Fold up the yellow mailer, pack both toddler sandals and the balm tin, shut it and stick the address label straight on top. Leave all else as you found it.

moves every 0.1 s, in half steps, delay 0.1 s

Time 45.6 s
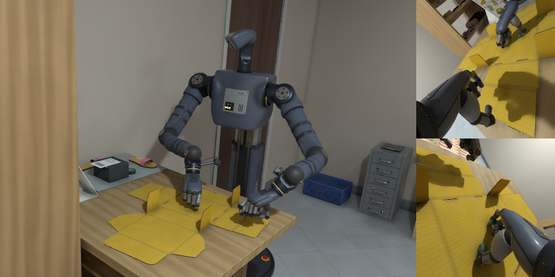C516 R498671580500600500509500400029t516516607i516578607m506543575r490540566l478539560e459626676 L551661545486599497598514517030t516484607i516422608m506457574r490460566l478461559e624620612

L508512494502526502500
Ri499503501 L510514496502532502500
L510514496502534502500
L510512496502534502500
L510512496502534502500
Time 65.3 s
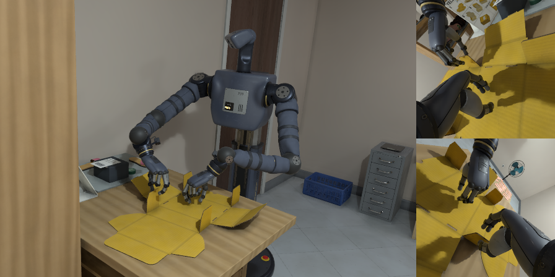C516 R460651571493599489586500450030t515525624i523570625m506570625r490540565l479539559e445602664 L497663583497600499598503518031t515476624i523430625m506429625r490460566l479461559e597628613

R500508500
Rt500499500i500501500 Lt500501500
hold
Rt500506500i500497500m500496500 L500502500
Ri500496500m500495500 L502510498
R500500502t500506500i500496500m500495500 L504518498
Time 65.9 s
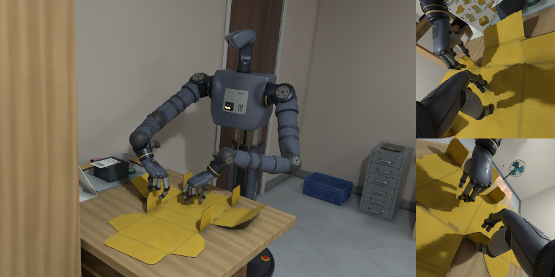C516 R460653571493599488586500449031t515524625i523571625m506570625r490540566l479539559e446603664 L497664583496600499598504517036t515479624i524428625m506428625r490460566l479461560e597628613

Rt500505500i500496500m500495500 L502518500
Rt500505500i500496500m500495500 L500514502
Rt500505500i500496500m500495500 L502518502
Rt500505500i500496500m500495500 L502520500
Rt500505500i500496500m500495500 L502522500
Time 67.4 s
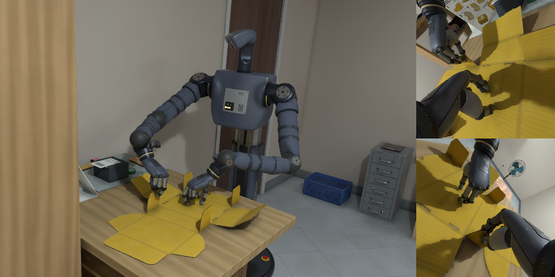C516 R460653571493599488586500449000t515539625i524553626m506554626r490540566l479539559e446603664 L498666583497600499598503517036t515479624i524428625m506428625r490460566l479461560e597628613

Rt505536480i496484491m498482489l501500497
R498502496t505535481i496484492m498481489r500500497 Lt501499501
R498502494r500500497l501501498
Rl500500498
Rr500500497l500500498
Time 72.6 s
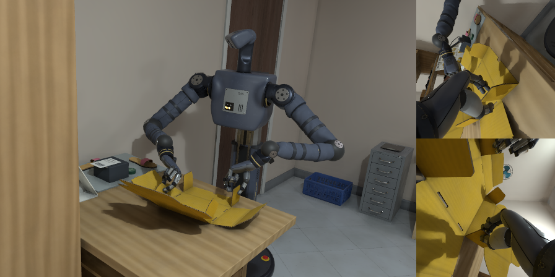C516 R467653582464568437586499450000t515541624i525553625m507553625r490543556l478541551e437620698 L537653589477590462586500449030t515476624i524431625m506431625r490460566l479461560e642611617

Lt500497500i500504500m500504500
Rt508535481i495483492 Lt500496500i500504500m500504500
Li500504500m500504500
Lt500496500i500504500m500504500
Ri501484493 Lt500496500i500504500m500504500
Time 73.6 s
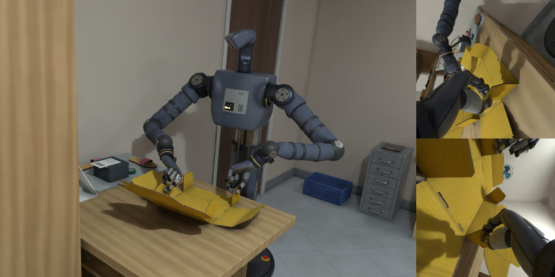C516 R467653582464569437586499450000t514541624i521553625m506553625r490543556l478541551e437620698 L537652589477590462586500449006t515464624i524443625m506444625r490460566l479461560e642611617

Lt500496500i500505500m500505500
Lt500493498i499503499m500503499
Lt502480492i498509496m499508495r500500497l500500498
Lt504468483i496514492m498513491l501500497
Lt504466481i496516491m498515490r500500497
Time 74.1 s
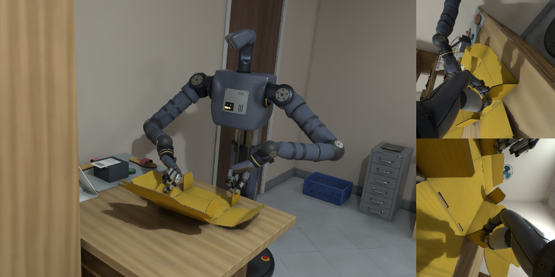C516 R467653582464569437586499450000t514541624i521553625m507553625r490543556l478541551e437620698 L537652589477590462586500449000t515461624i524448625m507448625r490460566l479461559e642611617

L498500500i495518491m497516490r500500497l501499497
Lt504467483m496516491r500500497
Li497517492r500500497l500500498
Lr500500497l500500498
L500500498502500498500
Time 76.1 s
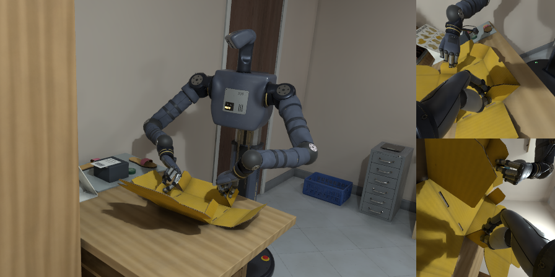C516 R467653582464569437586499450000t514541624i522553625m507553625r490543556l478541551e437620698 L530653578511598519586501449000t515460624i526449625m506448625r490458556l478458551e607611598

L489532478479500511500
L493532482475500515500
L495532484471498517500
L497532486471498517500t506467482m499518489
L496530490473500515500
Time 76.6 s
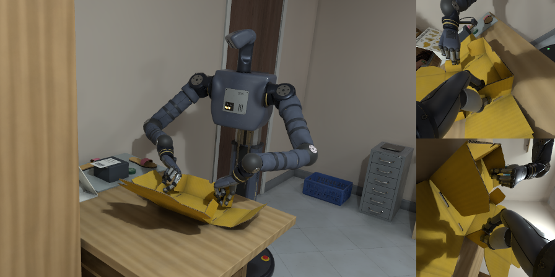C516 R467653582464569437586499450000t514541624i522553625m507553625r490543556l478541551e437620698 L526659572500600501586500449000t515460624i524449625m506447626r490457556l478458551e610614601

L498528492475500513500
L498526494477500513500
L500520496484500509500
R500516502 L502516498
R506522510 L500518498494500502500
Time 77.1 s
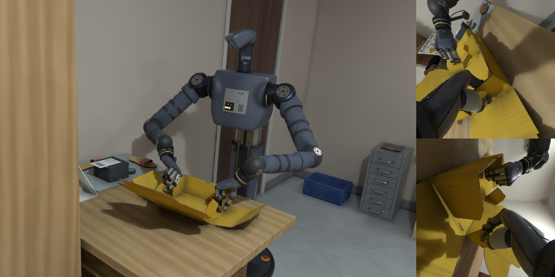C516 R467653582464569437586499450000t514541624i522553625m507553625r490543556l478541551e437620698 L525663570490598483586500449000t517460624i524449625m506447626r490457556l478458551e616617605

R511528519
R513536525506500498500 L502518498496500502500
R511540524508500498500 Lt503468483i494518491m498518488
R509544522
R505546518
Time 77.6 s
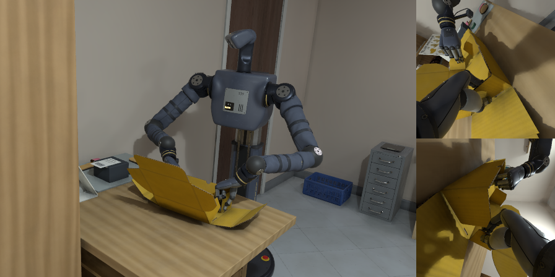C516 R470656587464569437587499450000t513541624i522553625m506552625r490543556l478541551e438622702 L525663570489598482586501449000t517460624i525449625m506447626r489457556l478458551e616617605

R503546514
R502540510502502500500
R500532506500502502500
R496524502500500504500
R496522500500500504500
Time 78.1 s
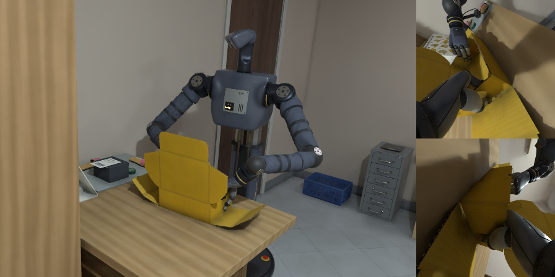C516 R472662591463567436586499450000t513541624i523553625m506552624r490543556l478541551e440625706 L525663570489598482586501449000t517460624i525449625m508447626r489457556l478458551e616617605

R496524502500502502500
Rt509535481m498483491
hold
R496524502502500502500t507536481
hold
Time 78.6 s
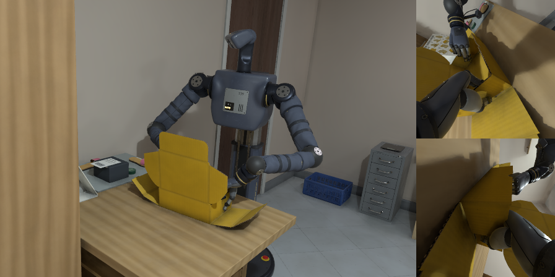C516 R472662591463566435586499449000t513541624i523553625m507552624r490543556l478541551e440626707 L525663570489598482586501449000t517460624i525449625m508447626r489457556l478458551e616617605

Lt502475489i495513494m497514492
R496526500 L502512498t500491497i498505498m499505497
R496528500504500500500 L504506498t500501500i500499500m499499500
R496530502 L504498498t500502500i501498500m499498500
R496532504504500500500 L502488498t500503500i500497500m500497500
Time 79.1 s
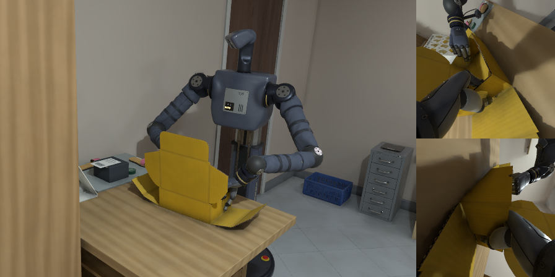C516 R472662591463567435586499450000t513541624i523553625m507552624r490543556l478541551e440625706 L526663570489598482586500449000t517461624i525447625m508446626r490457556l478458551e616617605

L500464498t500503500i500496500m500496500
L500438498t499512500i500487500m499488500r500501502l500501504
L502420494502498502500t499516500i499484500m499484499r500502506l500501503
L509414488506496504500t499513500i499486500r500501504l501502506
L523430481512490511500t499507500m499493500r500503504l500500503
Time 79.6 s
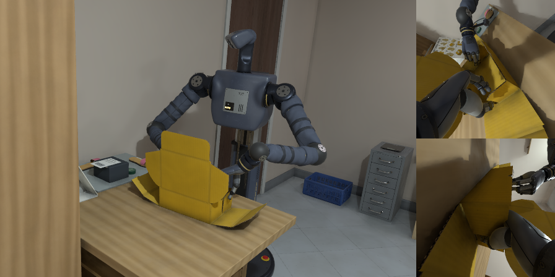C516 R472662591464568436586499450000t513541624i523553625m507552624r490543556l478542551e440625706 L527647570487597482587502450028t516475624i525432625m507432625r490459560l478460554e618613603

L537452474519484517500t499502500i499497500r500502504l500500503
L545472472523482521500l500500502
L545480470523480521500
L545482470521480519500r500499502l501500501
L547484468521482519500l501500501
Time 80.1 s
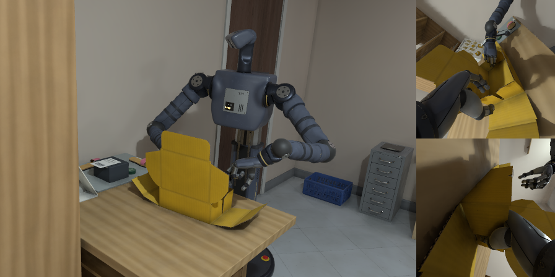C516 R472662591464568436586499450000t513541624i523553625m507552624r490543556l478542551e440625706 L538635564472596496591525467037t515479624i524428625m506427626r490461564l478460558e628610605

L554486466519480521500
L562492461517478521500
L570504455515476519500l500501501
L574518449511476517500
L574538447505478514500
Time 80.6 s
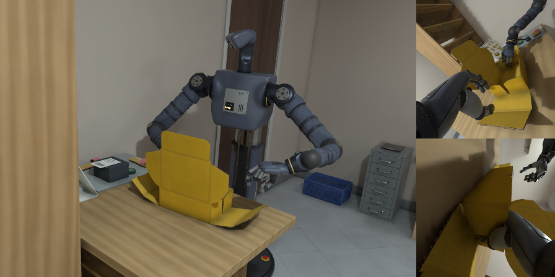C516 R472662591464568436586499450000t513541624i523553625m507552624r490543556l478542551e440625706 L555633554454589503588546492037t515479624i524428625m506427626r490460566l479461559e638610612

L566554451501480512500
L544572464500486508500
L523584477500492504500
L506578490e478522503
L498564498500498500500e482516501
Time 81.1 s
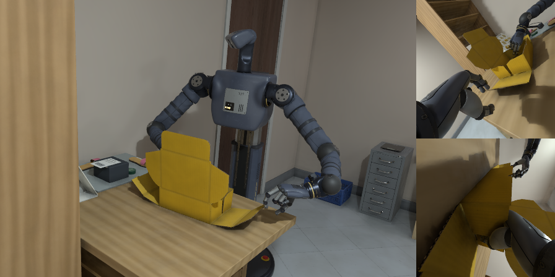C516 R472662591464568436586499450000t513541624i523553625m507552624r490543556l478542551e440625706 L568650545446584497584555504037t515479624i524428625m506427626r490460566l478461560e638616618

L492548502e486514503
L486536505500500500500
L471516515500502502500
L459502522500504506500
L457484522500506510500
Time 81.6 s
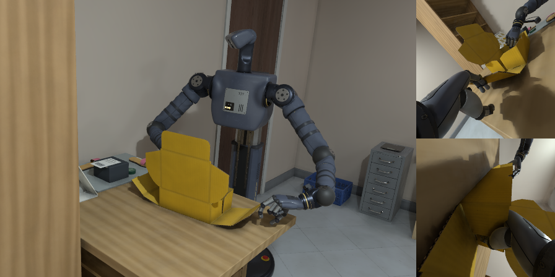C516 R472662591464568436586499450000t513541624i523553625m507552624r490543556l478542551e440625706 L565660547444583497583556504037t515479624i524428625m506427626r490460566l478461560e634620619

L461472518501510514500
L465466515501514516500
L463466512501516516500
L449470522501522516500
L433472531501526514500
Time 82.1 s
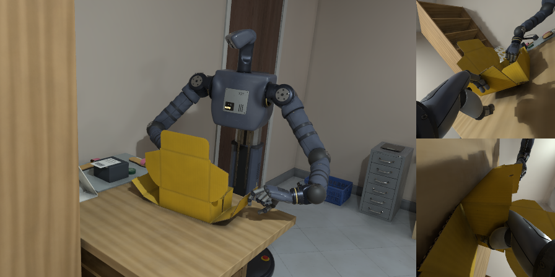C516 R472662591464568436586499450000t513541624i523553625m507552624r490543556l478542551e440625706 L552651553433574505574567494036t515479624i524428625m506427626r490460566l478461560e629623619

L424478535504528510500e453502474
L422486535504532508500e445498470
L427496531502532504500
L431502529500532500500
L439506525500530500500
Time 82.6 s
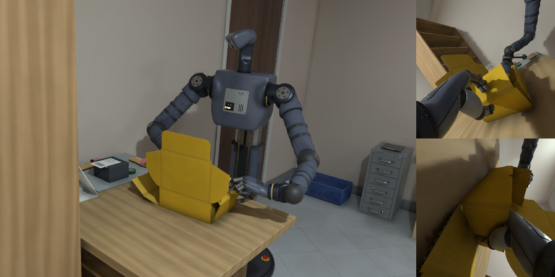C516 R472662591464568436586499450000t513541624i523553625m507552624r490543556l478542551e440625706 L533645563432568526563573475037t515479624i524427625m506427626r490460566l478461560e615623611

L447508522500526498500
L461508514493516486500
L476510507483508473500
L486510503481502469500
L488512503481500467500
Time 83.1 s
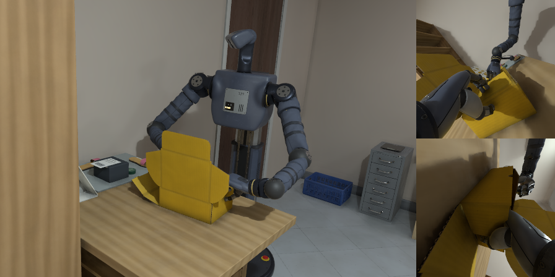C516 R472662591463568436586499450000t513541624i523553625m507552624r490543556l478542551e440625706 L523647568446578532567562459037t515479624i524427625m506428625r490460566l478461560e604620605

L488514503481500467500
L490514504481500469500
L490518502481498469500t500499500e509482486
L492520498481498471500t500498500
L496514498489500481500
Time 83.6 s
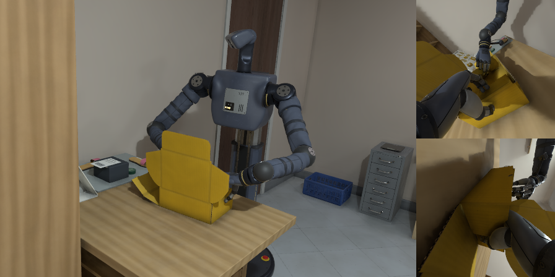C516 R472662591463568436586499450000t513541624i523553625m507552624r490543556l478542551e440625706 L522651569473595516581532451038t515480624i524427625m506427625r490460566l478461560e607616602

hold
R494528502500500502500
hold
hold
L500506496498500496500t500494499i500503499m500503499
L502510496496500494500t500492499i500504499m500504499r500500499l500500499
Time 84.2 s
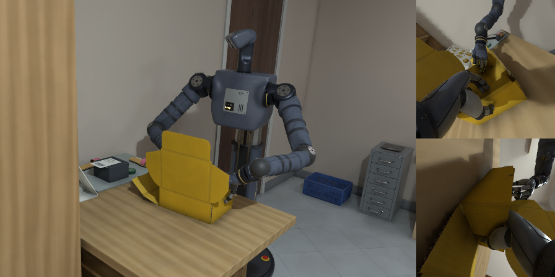C516 R472662591463568437586499449000t513541624i523553625m507552624r490543556l478542551e440625706 L522652569478597513582526450037t515479624i524427625m506427626r490460566l478461560e607614601

L502512496496498492500r500500498l500499498
L502510496496498492500t501495499m500504499
L502508494496500492500i499503500m500504499r500499498
L500508494496500492500i499503500l501500499
L500506496496500494500
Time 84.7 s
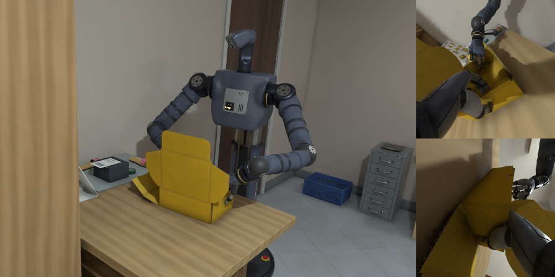C516 R472662591463568437586499449000t513541624i523553625m507552624r490543556l478542551e440625706 L523653568484598509584518450028t515473623i524430625m506430625r490460564l478460558e607614600

L500506496496500496500t500498500i500503500m500503500
hold
L500504496
L502504496t500498500i500504499m500504499
hold
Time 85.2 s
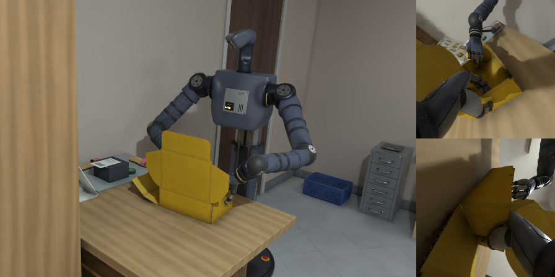C516 R472662591463568437586499449000t513541624i523553625m507552624r490543556l478541551e440625706 L524654568488599507585514449026t515472623i524431625m507431625r490459563l479460557e607613600

L502506494
L504504494502500500500
L506502494508500508500t500498500i500503500
L506502492511500519500
L508502492515500525500
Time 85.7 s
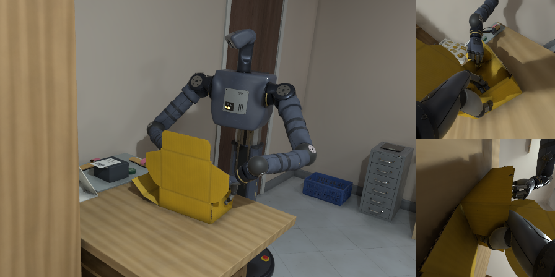C516 R472662591463568437586499449000t513541624i523553625m507552624r490543556l478542551e440625706 L524654568485598509584518449024t515470623i524431625m507431625r490459563l479460557e607614600

L508500492517500527500
L506500492517500527500t500496499i499506499m499505499r500500499
L504500492517500525500t500495499m499506499l500500499
L504500494511500517500t500494498i499507498m500507498
L502500494t501492498i499507498m500507498r500500499
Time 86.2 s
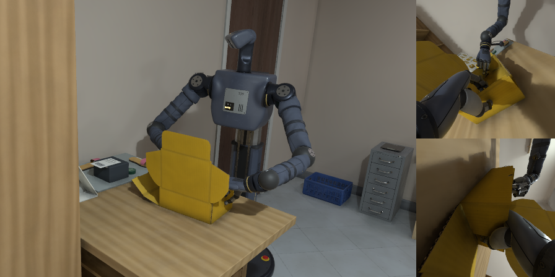C516 R472662591463568437586499449000t513541624i523553625m507552624r490543556l478541551e440625706 L525653567462590523577544454021t515468623i524432626m506432625r490459563l479460557e607617603

Lt501492498m500508498l500500499
Lt501491498i499507499r500500499
Lt501490497i499508498m500508497
Lt501489497i499509498m499509497r500499499
Lt501489496i499510497m499510496l500500499
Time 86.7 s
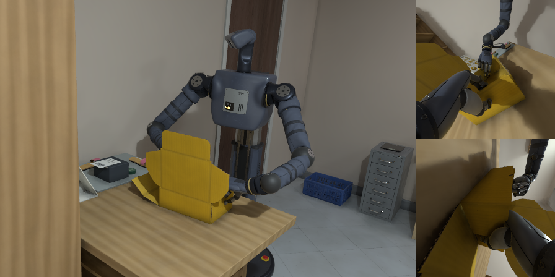C516 R472662591463568437586499449000t513541624i523553625m507552624r490543556l478541551e440625706 L525653567460588524576547454017t515466623i523434625m506434626r490459562l478460556e607618603

Lt501488496r500499499
L498500496496498494500t501486496m500511496
L496500498491498486500t502485495i499511497r500500499l501499499
L496500498491500486500t502484494m500511495
Lt502482493i498511497m499512495r500500499
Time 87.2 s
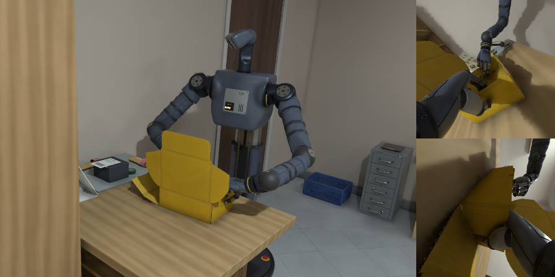C516 R472662591463568437586499449000t513541624i523553625m507552624r490543556l478541551e440625706 L525653567463590522578543454014t515465623i524436625m506436625r490458560l478460555e607617603

hold
Lt502480492i498512496m499512495r500500499l500500499
hold
L498502496t502478491i499513496m500513494
hold
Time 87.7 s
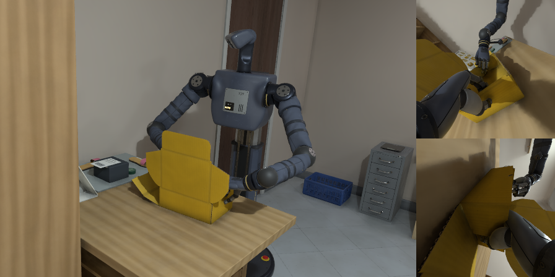C516 R472662591463568437586499449000t513541624i523553625m507552624r490543556l478541551e440625706 L525653567468593519579538452013t515465623i523437625m506436625r490458559l479459553e608617603

L498506496498500498500t503476490i498514496m499514494r499499498l500499499
L500510496496500494500t503476489
L500516496493500486500t502478491i498513496l500499498
L496524498485500475500t502481492m499513494r500499498
L496530498485500473500t502483493i498512496
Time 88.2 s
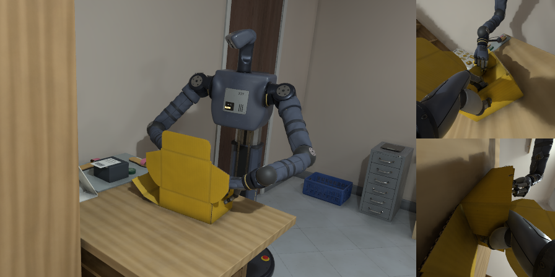C516 R472662591463568437586499449000t513541624i523553625m507552624r490543556l478541551e440625706 L525654567472595516581532451011t516463622i524437625m506437625r490458557l478458552e608616602

L496536498489500478500t501484494m500511496
L494544498491500480500t502485494i498510497m500509497
L494548500491498482500
L494550500491498482500t501487495
L496554500493500480500
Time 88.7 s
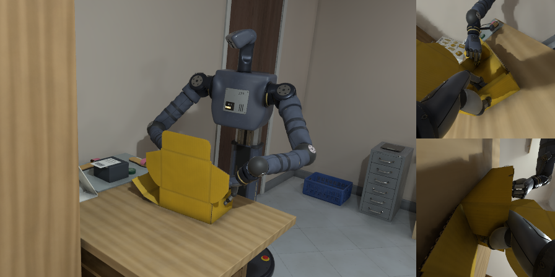C516 R472662591463568437586499449000t513541624i523553625m507552625r490543556l478541551e440625706 L525656567489599504585511449005t516461621i523440624m506440623r490456555l478458551e607613600

L498556500497500480500i499505498
L500556500501500482500e488502499
L500554498503500488500e490504500
L502552498m500504499
L502552498506498492500
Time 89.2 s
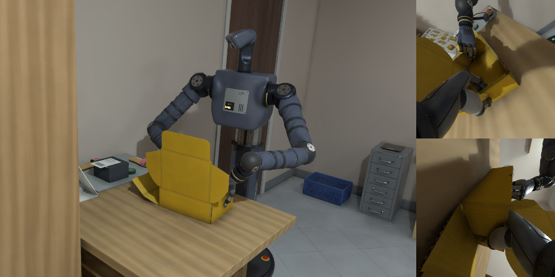C516 R472662591463568437586499449000t513541624i523553625m507552625r490543556l478541551e440625706 L524658567500600495585498448005t516463622i523443623m506443622r490457553l478458551e606612599

hold
hold
R496522500t505526488i498489495m499488494 L504542500
R496516500t501508498i500497499m500496499 L504534500
R496508500t500499500i500501500m499501500 L504528500
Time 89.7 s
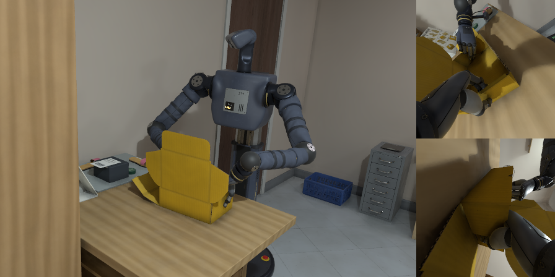C516 R472662591463568437586500449000t513541624i523553625m507552625r490543556l478541551e440625706 L524658567500600494586497449005t516463622i523443623m506443622r490457553l478458551e606612599

R496500500502500500500t500498500i500503500m498502500 L504520500
R502488502512500493500t500498499i500504500m499503499 L502514500t501483494i499506499m499505499
R510476506523500485500t500496499i500505500m500504500 L500510500
R514470511529500483500t501487499i500513500m500513500r500499502l501498503 Lt501483494i499507498m500506498
R513472515531500481500t501484500i500516501m500517501r500498506l501498505 Lm500507497
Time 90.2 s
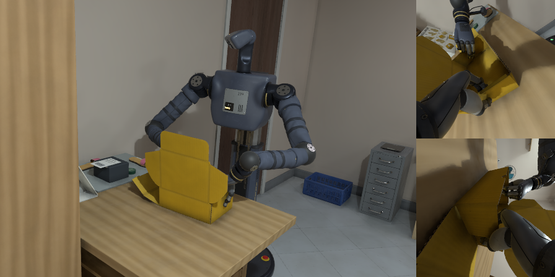C516 R473659593467576444586500449005t513537624i523557625m507556624r490543556l478541551e438623704 L524657567502600496586496449005t516463622i523443624m506443623r490457554l478458551e606612598

R518476511529500481500t502487500i501512500r500499504l500499504
R524480501527502483500t501494500r500499506l500500502
R530486491523502487500r500499505l500500502
R533488485519500489500
R516470491521500489500
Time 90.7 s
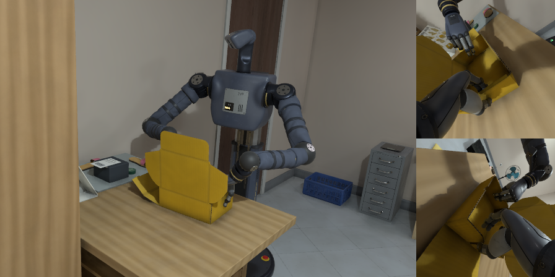C516 R478654596478591464586500448036t515521624i524572625m507572625r490541562l478540556e436618694 L524657567502600497586496449005t516463623i523443624m506443623r490457554l478458551e606611598

R494448502521500485500r500500501l501500502
R471442513517504479500
R457446522511510474500
R453460528501514472500l500500501
R453474532495518474500
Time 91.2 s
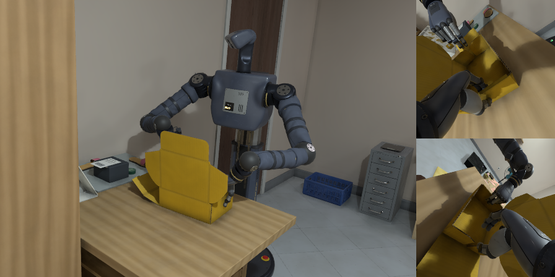C516 R477641598495598481583494445036t515521624i524572625m507573626r490540566l479539559e433612691 L524657567502600497586496449005t516463623i523443624m506443623r490456554l478458551e606611598

R450480534491520474500
R448484534489520474500
R444486536489520476500
R440488537491520476500
R436492541491522478500
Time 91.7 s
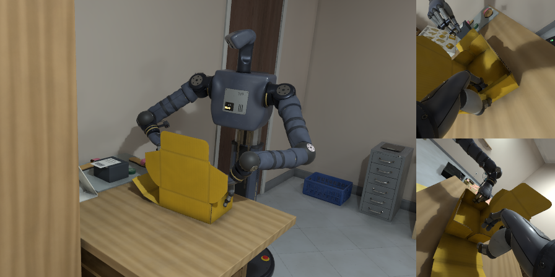C516 R464634608515595472567469433036t515521624i524572625m507573626r490540566l478539559e428613712 L524657567502600497586496449005t516463623i523443624m506443623r490456554l478458551e606611598

R432498545489526481500
R428512547491528486500
R428524547492528490500
R430540543494526494500
R436554537494524496500
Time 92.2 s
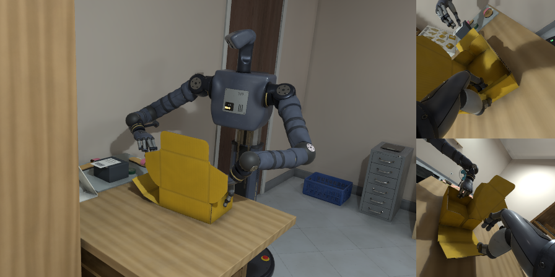C516 R446634619523589460545454424036t515521624i524572625m507573626r490540566l478539559e428610735 L524657567502600497586496449005t516463623i523443624m506443623r490456554l478458551e606611598

R455570524496516498500
R473582513498508498500
R488578505498504500500
R496564500
R504548494500500500500
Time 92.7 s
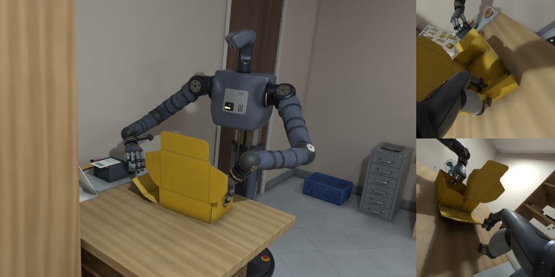C516 R433651626519586453531449420036t515521624i524572625m507573626r490540566l478539559e436617743 L524657567502600497586496449005t516463623i523443624m506443623r490456554l478458551e606611598

R513534489
R527518479496498500500
R537500472492496498500
R539482472490490496500
R535468472486484493500e505512476
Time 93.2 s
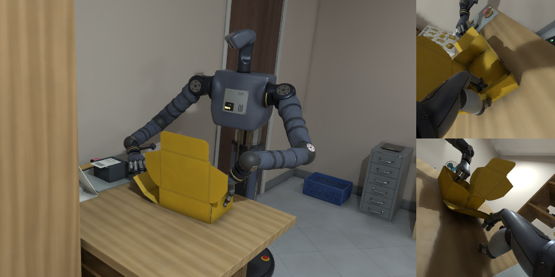C516 R438661623520584450531446422036t515521624i524572625m507573626r490540566l478539559e441624739 L524657567502600497586496449005t516463623i523443624m506443623r490456554l478458551e606611598

R531462473482478491500i500500501
R531462473480474489500
R542466464484474489500
R556474450488472491500m499500500
R564484447490470494500
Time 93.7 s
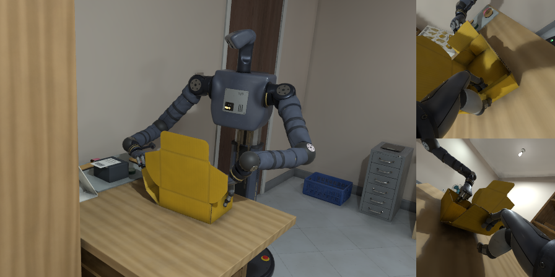C516 R448651616536574443540433438036t515521624i524572626m507573625r490540566l478539559e444629729 L524657567502600497586496449005t516463623i523443624m506443623r490456554l478458551e606611598

R566492447492470494500i500501500
R564496449498470496500
R558496450500468500500i500502500e500490416
R550498454500470502500e499484420
R544500460502474502500i500501499
